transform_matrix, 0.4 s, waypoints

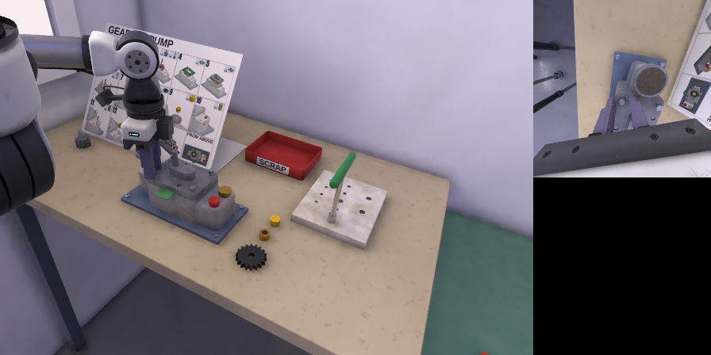R 560 116 98, 0 0 -100, 93 37 -1, 24. Base. Camera 124 -336 517, 74 34 -58, 46 -88 7
matrix: -0.375 0.927 -0.005 0.560 0.927 0.375 -0.003 0.116 -0.001 -0.006 -1.000 0.098; gripper: 0.024
base: 0.000 0.000 0.000

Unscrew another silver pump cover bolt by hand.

matrix: -0.284 0.959 0.003 0.561 0.959 0.284 -0.003 0.116 -0.004 0.002 -1.000 0.097; gripper: 0.016
